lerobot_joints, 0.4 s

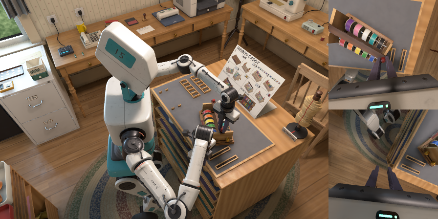R joints 80 63 -57 127 -78 112 117, 340 -271 193, 0 0 -100, 79 61 0, 32. L joints 104 -4 -101 59 108 -88 98, 510 -50 156, -1 1 -100, 60 -80 -1, 18. Torso joints 346. Base. Camera 174 -797 1212, 3 66 -75, 99 -11 -6
{"right_j1.pos": 80.4, "right_j2.pos": 63.4, "right_j3.pos": -56.8, "right_j4.pos": 126.8, "right_j5.pos": -78.1, "right_j6.pos": 112.3, "right_j7.pos": 116.9, "right_grip.pos": 25, "left_j1.pos": 104.2, "left_j2.pos": -3.7, "left_j3.pos": -100.8, "left_j4.pos": 59.1, "left_j5.pos": 108.3, "left_j6.pos": -87.9, "left_j7.pos": 97.8, "left_grip.pos": 14, "t1.pos": 345.7, "forward.pos": 0.0, "left.pos": 0.0, "turn_left.pos": 0.0}

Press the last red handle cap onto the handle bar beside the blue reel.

{"right_j1.pos": 80.4, "right_j2.pos": 63.4, "right_j3.pos": -56.8, "right_j4.pos": 126.8, "right_j5.pos": -78.1, "right_j6.pos": 112.3, "right_j7.pos": 116.9, "right_grip.pos": 25, "left_j1.pos": 103.7, "left_j2.pos": -3.6, "left_j3.pos": -100.9, "left_j4.pos": 59.2, "left_j5.pos": 108.0, "left_j6.pos": -87.6, "left_j7.pos": 97.8, "left_grip.pos": 0, "t1.pos": 345.6, "forward.pos": 0.0, "left.pos": -0.2, "turn_left.pos": 0.0}
